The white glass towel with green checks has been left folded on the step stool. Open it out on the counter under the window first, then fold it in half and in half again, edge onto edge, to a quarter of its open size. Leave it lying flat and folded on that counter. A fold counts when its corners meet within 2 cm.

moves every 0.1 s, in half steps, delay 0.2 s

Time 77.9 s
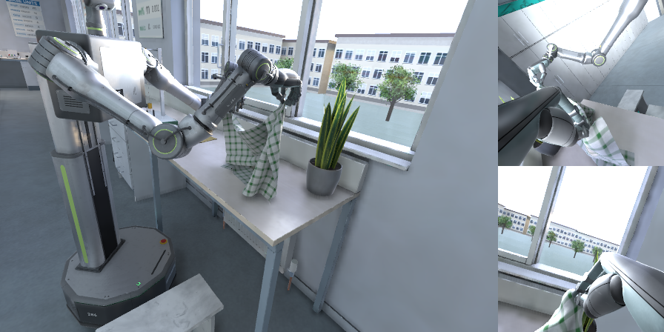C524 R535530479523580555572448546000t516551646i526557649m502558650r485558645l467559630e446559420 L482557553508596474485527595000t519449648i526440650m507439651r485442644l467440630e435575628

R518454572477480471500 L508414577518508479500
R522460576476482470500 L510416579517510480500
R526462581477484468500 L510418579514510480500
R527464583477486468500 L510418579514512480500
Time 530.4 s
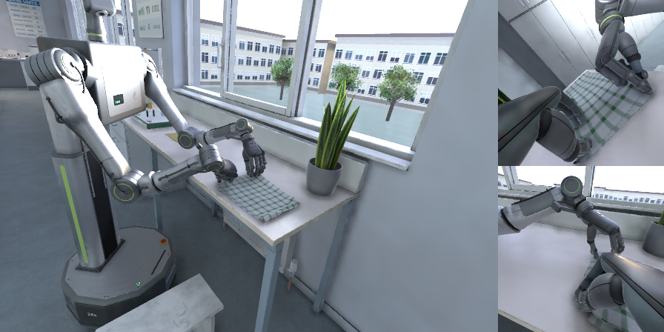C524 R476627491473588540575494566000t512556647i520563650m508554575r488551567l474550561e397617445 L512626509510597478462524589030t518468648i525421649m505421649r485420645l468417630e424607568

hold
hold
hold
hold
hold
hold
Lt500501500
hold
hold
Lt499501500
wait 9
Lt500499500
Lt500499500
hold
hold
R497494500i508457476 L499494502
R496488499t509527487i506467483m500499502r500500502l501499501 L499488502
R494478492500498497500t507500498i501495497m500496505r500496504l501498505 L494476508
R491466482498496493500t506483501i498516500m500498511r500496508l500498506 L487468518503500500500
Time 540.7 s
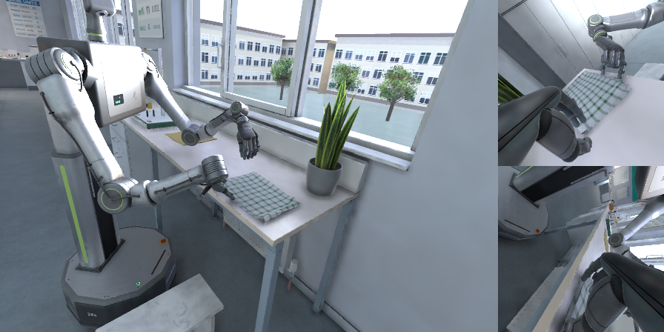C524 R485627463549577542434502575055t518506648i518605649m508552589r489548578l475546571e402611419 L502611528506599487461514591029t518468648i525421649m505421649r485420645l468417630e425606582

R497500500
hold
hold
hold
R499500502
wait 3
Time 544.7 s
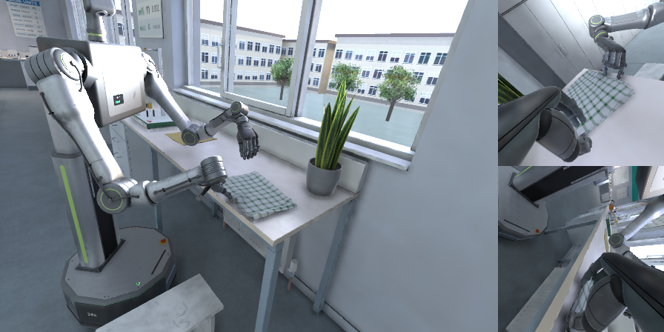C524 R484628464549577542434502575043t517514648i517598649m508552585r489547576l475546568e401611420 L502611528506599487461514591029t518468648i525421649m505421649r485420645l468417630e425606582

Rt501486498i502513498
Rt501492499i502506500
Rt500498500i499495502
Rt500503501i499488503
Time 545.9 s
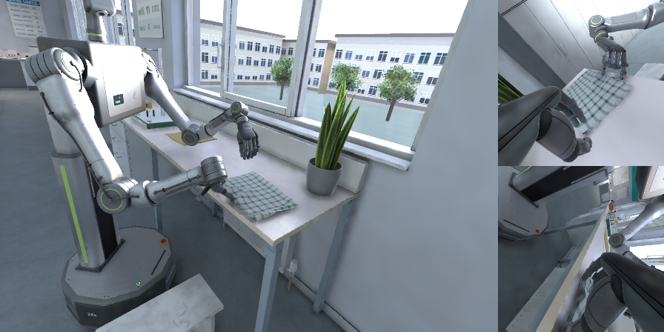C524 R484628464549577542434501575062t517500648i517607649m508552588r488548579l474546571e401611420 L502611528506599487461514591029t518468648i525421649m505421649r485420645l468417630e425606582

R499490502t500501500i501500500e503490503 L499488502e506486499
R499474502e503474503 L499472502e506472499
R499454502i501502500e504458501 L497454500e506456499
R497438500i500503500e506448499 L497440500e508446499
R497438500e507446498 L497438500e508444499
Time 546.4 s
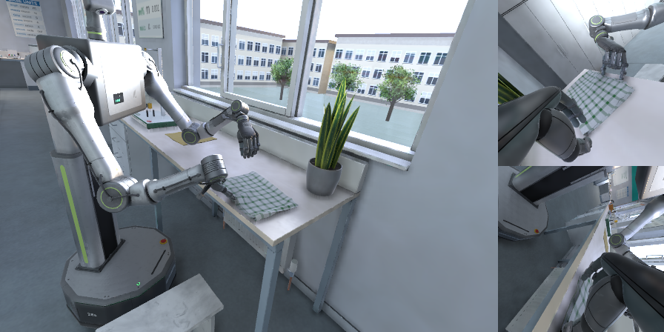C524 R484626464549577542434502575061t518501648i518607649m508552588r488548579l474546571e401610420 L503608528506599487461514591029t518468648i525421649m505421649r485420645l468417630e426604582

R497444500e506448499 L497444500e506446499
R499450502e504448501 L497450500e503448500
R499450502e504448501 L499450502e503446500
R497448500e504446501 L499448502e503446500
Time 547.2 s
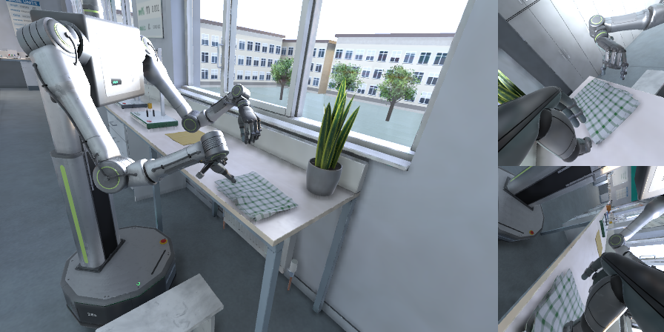C524 R484607464549577542434502575062t518501648i518610649m508552588r488548579l474546571e401592420 L503589528506599487461514591029t518468648i525421649m505421649r485420645l468417630e426586582

hold
hold
hold
hold
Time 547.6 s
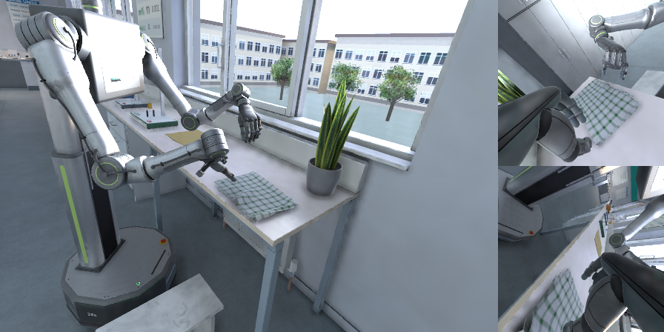C524 R484606464549577542434502575062t518501648i518610649m508552588r488548579l474546571e401589420 L503588528506599487461514591029t518468648i525421649m505421649r485420645l468417630e425584582

R498496499500506503500t501505501i500498500 L498502496500502500500
R503494497503512505500t501508501i500495500 L502508488
R507492495507522511500t500511500i500491500 L504512485
R509490492511528515500t500510500i500490500 L505514481498504499500
R509490492512534517500t500509500i500489500 L506518477
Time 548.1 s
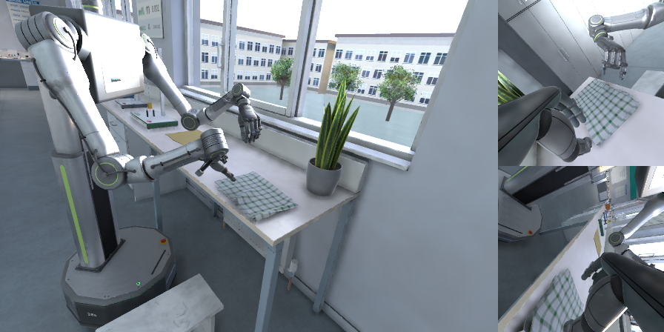C524 R484606464549577541436500577057t518505648i518608649m508552588r488548579l474546571e400589420 L503589528506599487461514591029t518468648i525421649m505421649r485420645l468417630e426584581

R509490492513536519500t500509500i500489500 L509524471496506499500
R511490491513536519500t500510500i500489500 L511528468496506499500
R512490489513536519500t500509500i500489500 L513528466496506499500
R512490492513536519500t500509500i500489500 L512528463497506497500
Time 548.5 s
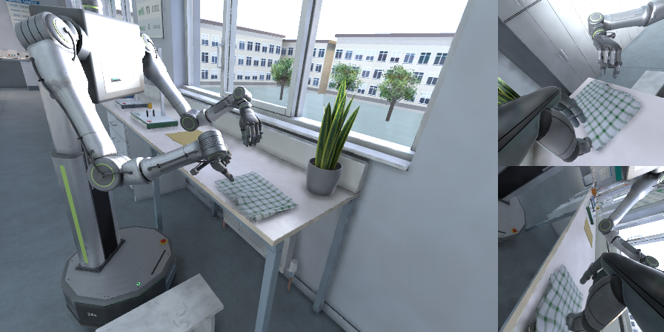C524 R486605463548580536452489587039t518517648i518595650m508552588r488548579l474546571e399589417 L504593523506599486464515592029t518468648i525421649m505421649r485420645l468417630e425584578

R511488493512536517500t500509500i500494500 L512530463497506497500
R509490495507536519500t500503500i500495500 L511530465497506497500
R509490495503534521500t500504500 L511528465496506499500
R508492496499534523500t500505499i500492499m500500499r500500499l501500499 L513528466496506499500
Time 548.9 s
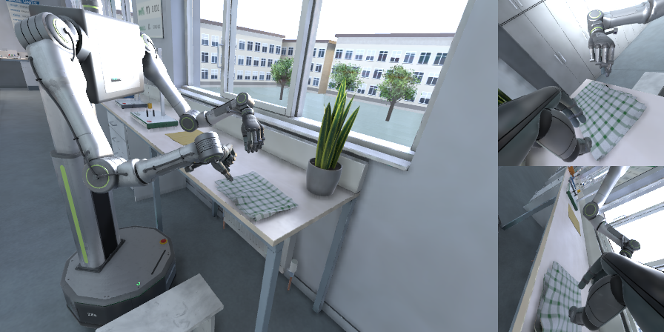C524 R488603460546583532475478594021t518528648i518582650m508552588r488548579l474546571e397590415 L507598517506598483467517593029t518468648i525421649m505421649r485420645l468417630e426583573

R507492498497532526500t500502500i500499500m499500500r500500499l501500500 L513530466496506499500
R506494499494532526500r500500499 L511530465497504497500
R507494498494532526500r500500501 L511530465497504497500
R507494498494532526500i499502500 L513528466497506497500
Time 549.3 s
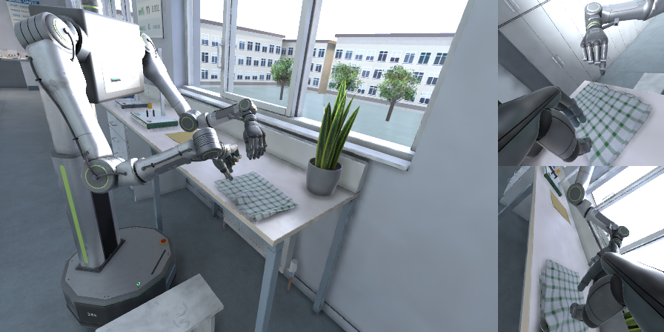C524 R490603459539589523498475597013t518533648i518576649m508552588r488548578l475546570e396590415 L510604510505598481471520594029t518468648i525421649m505421649r485420645l468417630e427582569

R507494498494532526500 L513528466496506499500
R507494498495532527500 L511528468496506499500
R507494498495534527500 L510528469497504497500
R507494498494532526500 L506526477497504497500
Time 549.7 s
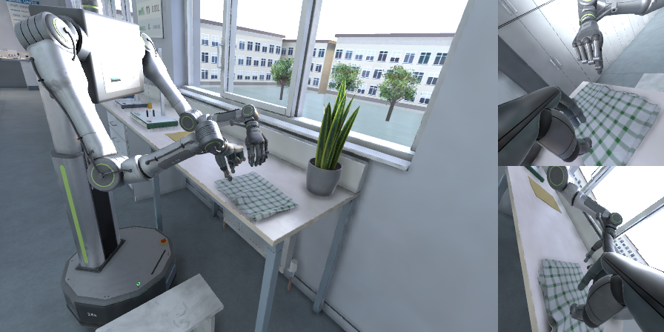C524 R491602458527595513521480596016t518532648i518579649m507552588r488548579l475546571e399589418 L512609504505598479475522594029t518468648i525421649m505421649r485420645l468417630e429580565

R507494498494532526500 L503522484
R508496496494532526500 L502522491
R508494496494532526500 L501520493498500499500
R508496496494532526500 L501520496
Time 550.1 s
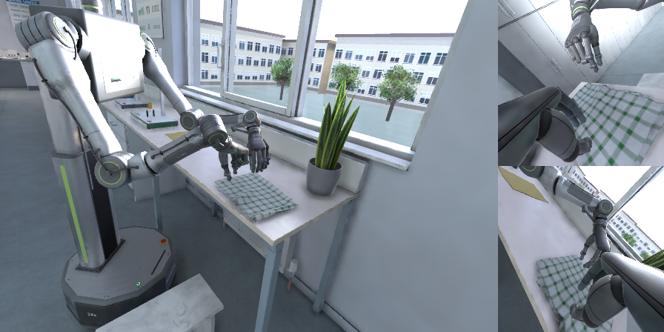C524 R492602457512599506542489590016t518532648i518579649m507552588r488548579l475546571e403588421 L514615499505597477477523595029t518468648i525421649m505421649r485420645l468417630e430579562

R508496496494532526500 L498518499
R508496496494532526500 L497518500
R508496496494532526500i501500500 L496518502
R508496496494532526500 L499514502
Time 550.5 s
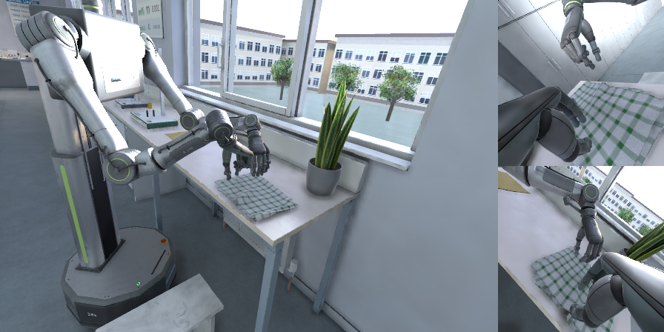C524 R493602456497600502560500580016t518532648i518579649m507552588r488548579l475546571e408586423 L515619498505597477477524594029t518468648i525421649m505421649r485420645l468417630e430578561

R508496496494530526500 L499510502
R505496497495526522500 L499508502
R505496497496518515500i499501500 L496506502
R501498498498510509500
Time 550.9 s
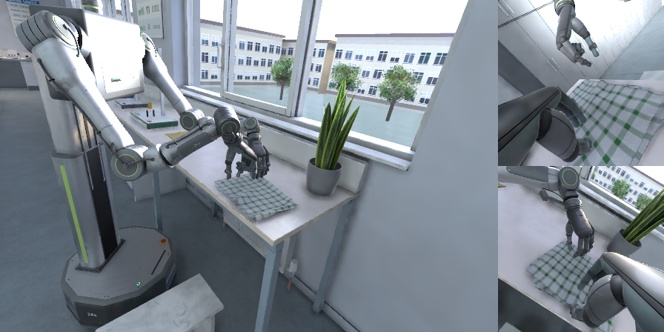C524 R494602455480598501574514566016t518532648i519579649m507552588r488548579l475546571e413583426 L515622498506597477477524594029t518468648i525421649m505421649r485420645l468417630e430579561

hold
Ri499500500
L499498502
hold
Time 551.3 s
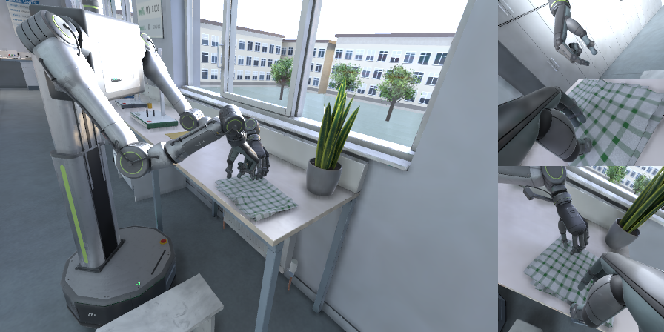C524 R495602454473596501578521559016t518532648i519580649m507552588r488548579l475546571e416581427 L515623498506597477477524594029t518468648i525421649m505421649r485420645l468417630e430579561

hold
L497498500
L497500500
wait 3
Ri501500500 L499500502
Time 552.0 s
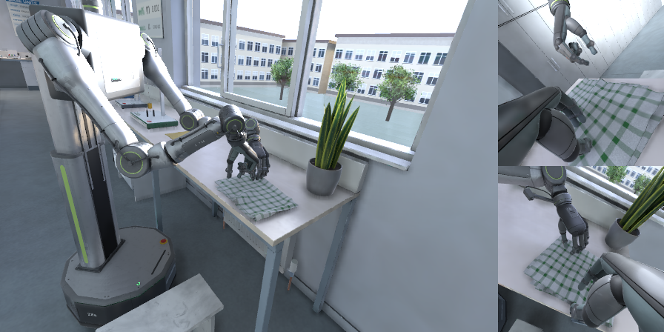C524 R495602454473596501578521559016t518532648i518579649m507552588r488548579l475546571e416581427 L515623498506597477477524594029t518468648i525421649m505421649r485420645l468417630e430579561

hold
hold
Ri499500500 L496500502
hold
hold
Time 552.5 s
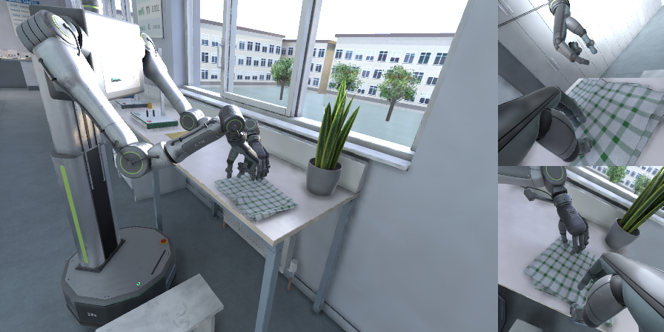C524 R495602454473596501578521559016t518532648i519579649m507552588r488548579l475546571e416581427 L515624498506597477477524594029t518468648i525421649m505421649r485420645l468417630e430579561

hold
hold
L499500502
hold
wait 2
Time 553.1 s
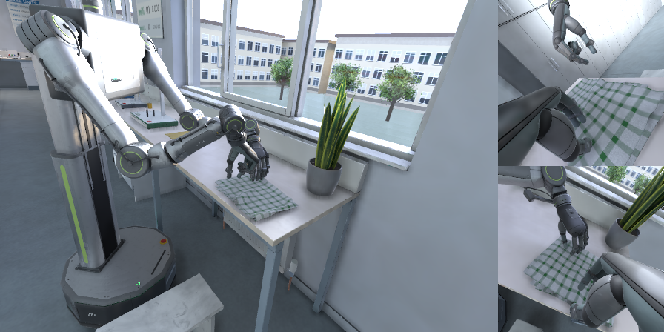C524 R495602454473596501578521559016t518532648i518579650m507552588r488548579l475546571e416581427 L515624498506597477477524594029t518468648i525421649m505421649r485420645l468417630e430579561

L497500500
hold
hold
hold
L496500502
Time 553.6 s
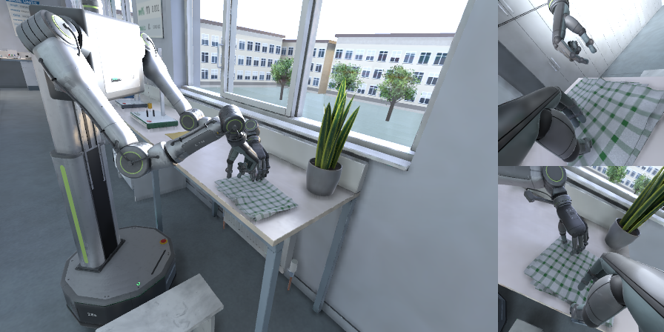C524 R495602454473596501578521559016t518532648i518579650m507552588r488548579l475546571e416581427 L515624498506597477477524594029t518468648i525421649m505421649r485420645l468417630e430579561

hold
hold
hold
L499498502
L499500502
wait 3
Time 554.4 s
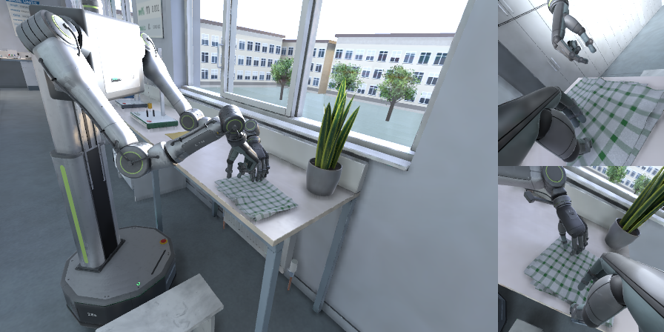C524 R495602454473596501578521559016t518532648i518579650m507552588r488548579l475546571e416581427 L515625498506597477477524594029t518468648i525421649m505421649r485420645l468417630e430579561

L497500500
hold
hold
Lt500501500
hold
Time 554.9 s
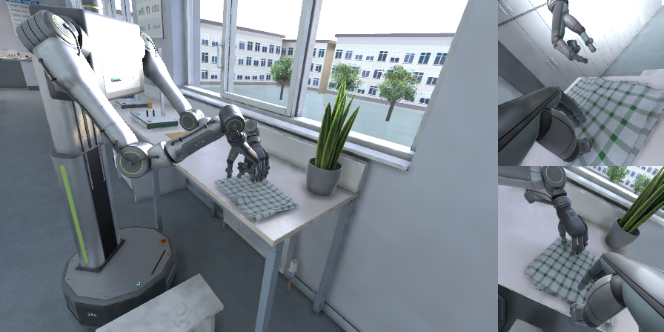C524 R495602454473596501578521559016t518532648i518579650m507552588r488548579l475546571e416581427 L515625498506597477477524594029t518468648i525421649m505421649r485420645l468417630e430579561

hold
L498498506
L497498510
L496500517
L496498523
Ri501500500 L495498527
L495498527
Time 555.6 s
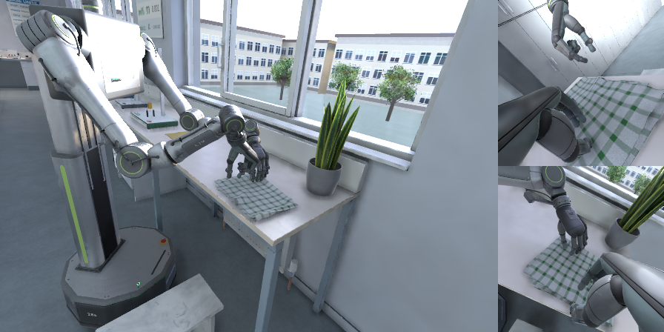C524 R495602454473596501578521559016t518532648i518579650m507552588r488548579l475546571e416581427 L515625499506597477477524594030t518468648i525421649m505421649r485420645l468417630e429579562

L496498523
Ri499500500 L497498516
hold
hold
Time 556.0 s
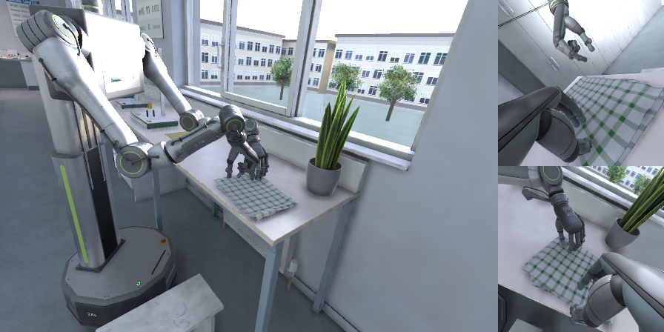C524 R495602454473596501578521559016t518532648i519579650m507552588r488548579l475546571e416581427 L514625503506597477477524594030t518468648i525421649m505421649r485420645l468417630e429580565

hold
L497500503
hold
L498502506
L497502510
L496502520t500502500
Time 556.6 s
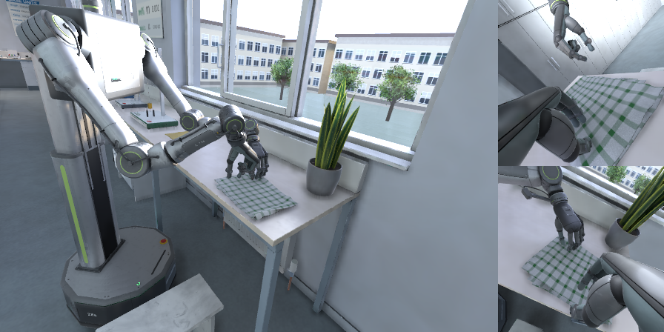C524 R495602454473596501578521559016t518532648i519579650m507552588r488548579l475546571e416581427 L514626504506597477477524594029t518467648i525421649m505421649r485420645l468417630e429580566

L494500529t500504501
L493500536
L495500537t500505501
L496500539
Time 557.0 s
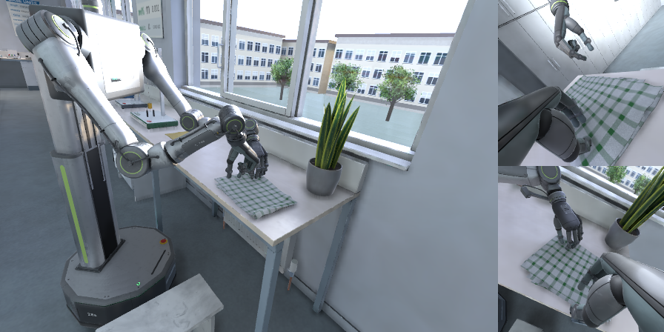C524 R495602454473596501578521559016t518532648i519579650m507552588r488548579l475546571e416581427 L514626508506597477477524594028t518466647i525421649m505421649r485420645l468417630e428581567

L496500536t499505501
L497500531t499505501
L495500525t499505501
L496502515t499505501
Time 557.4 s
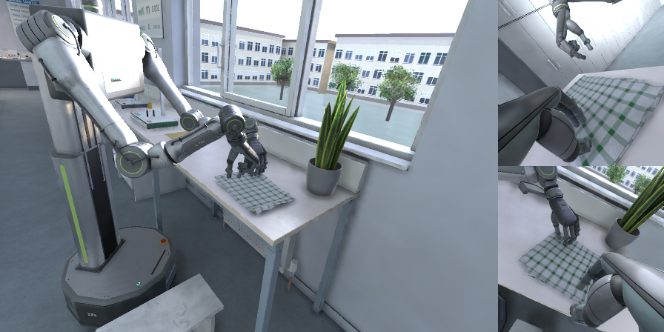C524 R495602454473596501578521559016t518532648i519579650m507552588r488548579l475546571e416581427 L513626514506597477477524594029t518467648i525421649m505421649r485420645l468417630e427582572

L496502507t499505501
hold
hold
R501498506 L498500512t500506501
R501500511 L496500523
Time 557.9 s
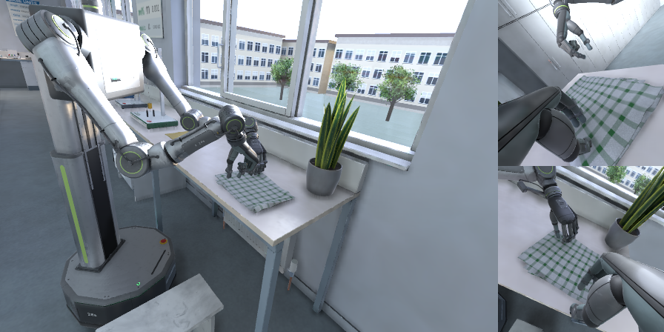C524 R495602454473596501578521559016t518532648i519579650m507552588r488548579l475546571e416581427 L513626516506597477477524594029t518467648i525421649m505421649r485420645l468417630e427583574

R503502518 L495502540
R504504524 L494502555t499506501
R505506528 L493502565
R508508530 L492502569
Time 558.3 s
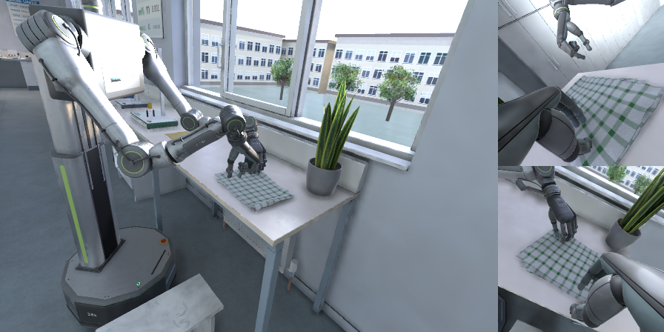C524 R495602456473596502578521560016t518532648i519579650m507552588r488548579l475546571e416581428 L513626520506597477477524594030t518468648i525421649m505421649r485420645l468417630e426583576

R509510533 L492502572
R509510536 L492502572
R509510536 L492502572
R509508536 L492502572
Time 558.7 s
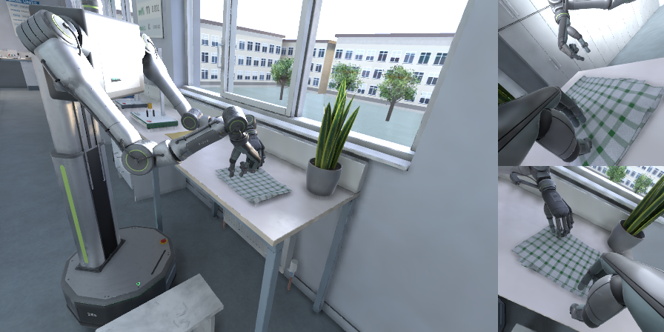C524 R497604461473596501578521559016t518532648i519579650m507552588r488548579l475546571e417581433 L512626532506597477477524594030t518468648i525421649m505421649r485420645l468417630e425584584

R508508530 L492502569t500505501
R507506526 L493502565
R505504519 L493502552
R503502515 L495502537
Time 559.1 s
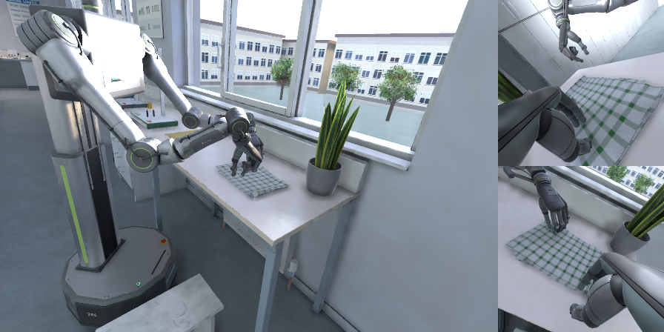C524 R499606468473596501578521559016t518532648i519579650m507552588r488548579l475546571e418581438 L511626543506597477477524594030t518468648i525421649m505421649r485420645l468417630e423584593

L496502523
hold
hold
hold
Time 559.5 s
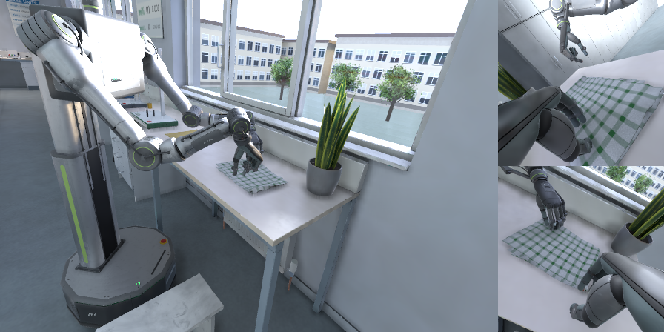C524 R500606470473596501578521559016t518532648i519579650m507552588r488548579l475546571e419581441 L510626550506597477477524594030t518469648i525421649m505421649r485420645l468417630e423583598

L497498500
L497492500t500505500
L497480500
L496470499500502500500t500503500
L488464493t500499500
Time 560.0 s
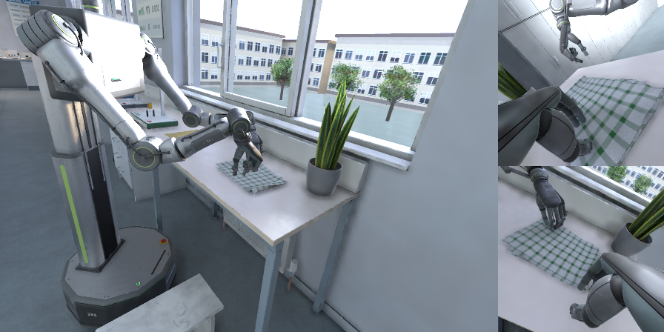C524 R500606470473596501578521559016t518532648i519579650m507552588r488548579l475546571e419581441 L510625550505597477477524594033t518471648i525421649m505421649r485420645l468417630e423583599

L476464485500504500500t500496499
L456472471497508500500
L440476460497512500500
L425482450496514499500t500499500
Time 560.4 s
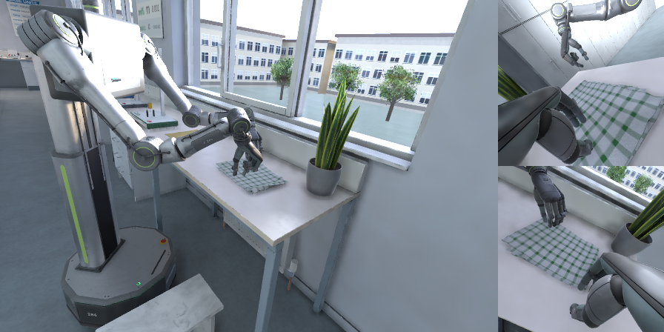C524 R500606470473596501578521559016t518532648i519579650m507552588r488548579l475546571e419581441 L508619549505597477479524595032t518471648i525421649m505421649r485420645l468417630e422584599

L416484445496514499500
L411486444494516501500
L411488441496516502500
L410488443496516502500
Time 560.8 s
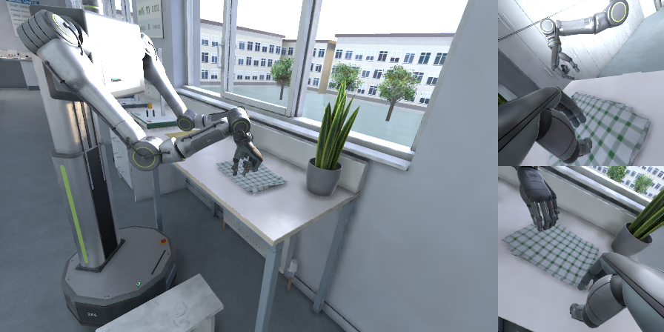C524 R500606470473596501578521559016t518532648i519579650m507552588r488548579l475546571e419581441 L495616540504596474487526596031t518469648i525421649m505421649r485420645l468417630e415589596

L411488441496516502500
L411488441496516502500
L414490444496516502500
L426494451496514502500
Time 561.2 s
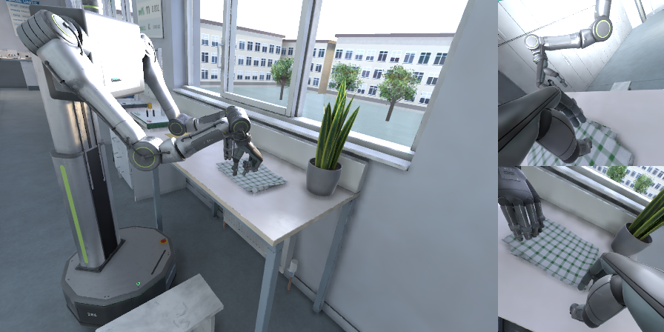C524 R500606470473596501578521559016t518532648i519579650m507552588r488548579l475546571e419581441 L479614529502596472496528596031t518469648i525421649m505421649r485420645l468417630e405595588

L440500463497512500500
L461506475
L477508486499504502500
L491506495
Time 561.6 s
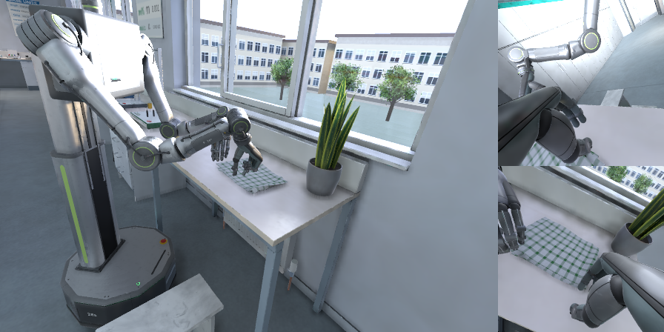C524 R499606470473596501578521559016t518532648i519579650m507552588r488548579l475546571e419581441 L467614521499595470504530595031t518469648i525421649m505421649r485420645l468417630e397599578

hold
L497500500
hold
hold
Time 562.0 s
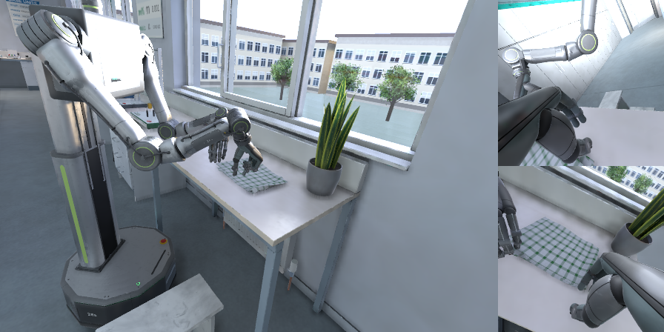C524 R500606470473596501578521559016t518532648i519579650m507552588r488548579l475546571e419581441 L465615520498595470504531595031t518469648i525421649m505421649r485420645l468417630e395600576

R499504502 L502500501499494502500
R501510506 L506502502498486506500
R503520513500498500500 L513506503495476512500
R504526517 L516510503493470515500
R503530518500496500500 L519510503492466516500
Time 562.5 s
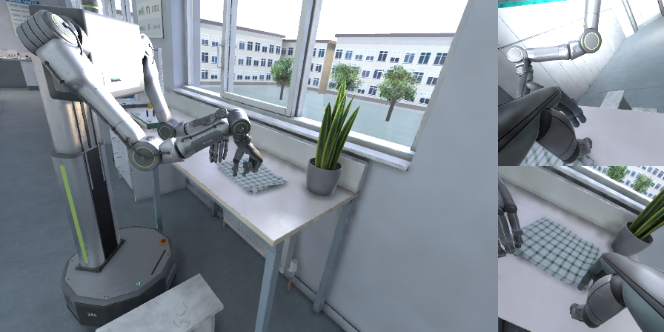C524 R500608470473596501578521560016t518532648i519579650m507552588r488548579l475546571e419581441 L466615520498595469499531595031t518469648i525421649m505421649r485420645l468417630e394600576

R503530518 L519510503493464518500
R503530518502496501500 L520510501493462518500
R504530517 L519512503493462518500
R504530517503496500500 L519512503492462516500
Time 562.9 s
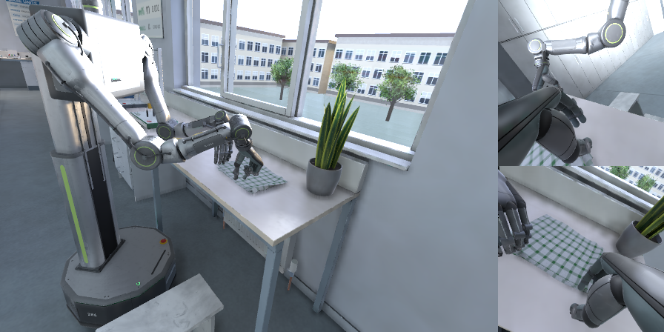C524 R501613474473596501576521561016t518532648i519579650m507552588r488548579l475546571e418581444 L470617520494593464476534591031t518469648i525421649m505421649r485420645l468417630e392601579

R503530515 L517512504493466515500
R501532511 L512518502495474512500
R501532506 L504526501498484506500
R500528503 L501526498
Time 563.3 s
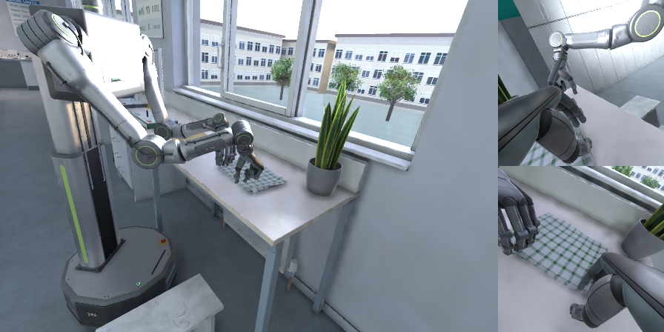C524 R502619477472596501575521563016t518532648i519579650m507552588r488548579l475546571e418581446 L473620521493590458453534581031t518469648i525421649m505421649r485420645l468417630e388602579

R499522502 L498520499500498500500
L498510499
R497504500
hold
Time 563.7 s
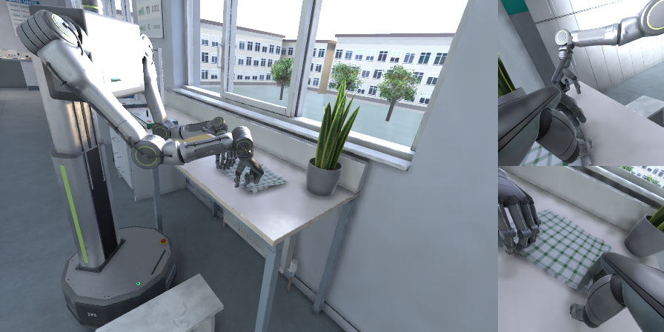C524 R502624477472596502575521563016t518532648i519579650m507552588r488548579l475546571e418581447 L474624520493590457448534579031t518469648i525421649m505421649r485420645l468417630e386602579

hold
R498500499 L498500499
R498502499 L501502498
hold
L498500499
